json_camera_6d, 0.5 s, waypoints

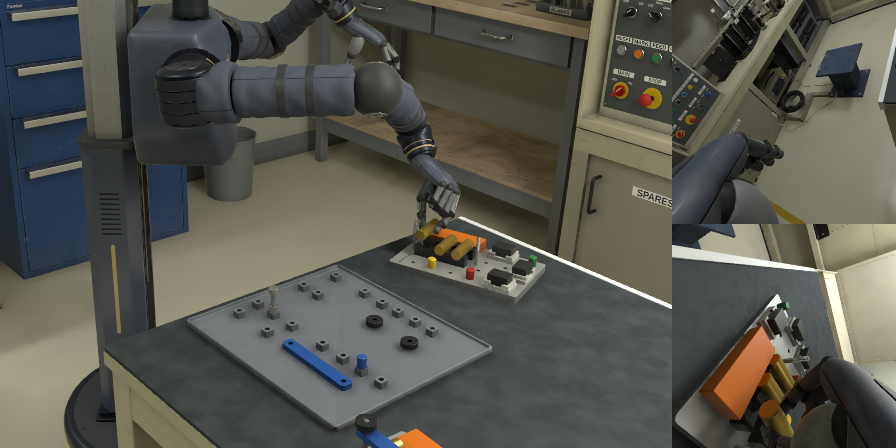R 189 3 1821, -29 96 -4, 85 24 -47, 7, tips 17 31 124, 16 61 125, 6 45 63, -10 43 56, -22 42 51. L 76 -346 2133, -3 91 41, -100 -2 -4, 96, tips 15 12 123, 21 -106 124, 4 -106 125, -12 -107 122, -28 -104 102. Base. Camera 802, 3 -91 -41
{"right": {"position": [0.189, 0.003, 1.821], "rotation": [0.442, 0.170, 0.881, 0.849, 0.238, -0.471], "gripper": 0.007, "thumb": [0.017, 0.031, 0.124], "index": [0.016, 0.061, 0.125], "middle": [0.006, 0.045, 0.063], "ring": [-0.010, 0.043, 0.056], "little": [-0.022, 0.042, 0.051]}, "left": {"position": [0.076, -0.346, 2.133], "rotation": [0.026, 0.406, -0.913, -0.999, -0.018, -0.037], "gripper": 0.096, "thumb": [0.015, 0.012, 0.123], "index": [0.021, -0.106, 0.124], "middle": [0.004, -0.106, 0.125], "ring": [-0.012, -0.107, 0.122], "little": [-0.028, -0.104, 0.102]}, "base": [0.000, 0.000, 0.000]}

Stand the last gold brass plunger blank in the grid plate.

{"right": {"position": [0.189, 0.008, 1.823], "rotation": [0.435, 0.169, 0.884, 0.853, 0.236, -0.465], "gripper": 0.000, "thumb": [0.017, 0.052, 0.117], "index": [0.019, 0.041, 0.117], "middle": [0.006, 0.045, 0.063], "ring": [-0.010, 0.043, 0.056], "little": [-0.021, 0.041, 0.052]}, "left": {"position": [0.076, -0.346, 2.133], "rotation": [0.026, 0.406, -0.914, -0.999, -0.018, -0.037], "gripper": 0.096, "thumb": [0.015, 0.012, 0.123], "index": [0.021, -0.106, 0.124], "middle": [0.004, -0.106, 0.125], "ring": [-0.012, -0.107, 0.122], "little": [-0.028, -0.104, 0.102]}, "base": [0.000, 0.000, 0.000]}
